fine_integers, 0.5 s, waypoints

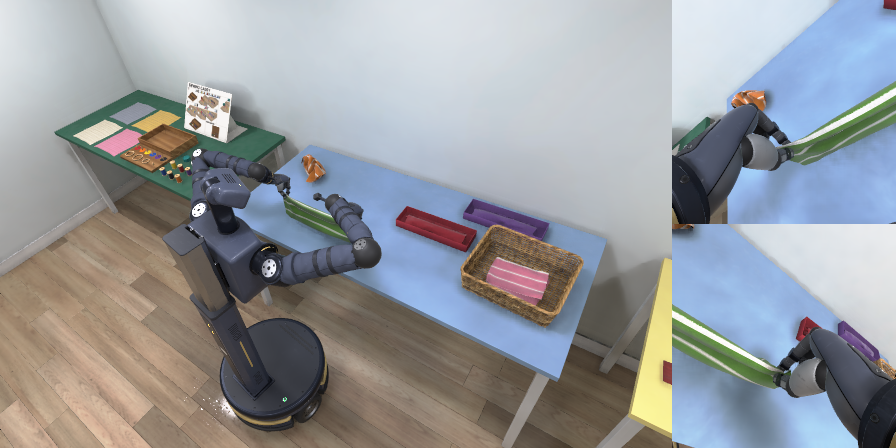R 479 -176 163, -1 4 -100, 99 12 0, 0, tips 15 37 125, 17 51 126, 7 45 62, -10 43 56, -22 42 51. L 437 183 164, 0 -4 -100, -99 -11 0, 0, tips 14 -40 125, 16 -54 126, 7 -45 63, -10 -43 56, -22 -42 51. Base. Camera -381 -1072 1336, 48 55 -69, 68 -72 -10
47866,-17565,16342,-20630,-23282,-366,0,1509,3688,12462,1663,5132,12559,656,4503,6250,-1020,4270,5567,-2196,4209,5070,43713,18347,16406,23255,-20750,405,0,1425,-3953,12484,1626,-5355,12582,671,-4534,6256,-966,-4263,5599,-2188,-4194,5074,0,0,0

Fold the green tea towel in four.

49307,-17402,12785,-20513,-22791,513,0,1614,4850,12106,1861,3920,12113,657,4475,6312,-1022,4258,5573,-2154,4209,5060,45164,18553,12795,22820,-20331,-385,0,1593,-5318,12039,1819,-4092,12110,671,-4453,6317,-976,-4284,5593,-2126,-4115,5147,9,0,0
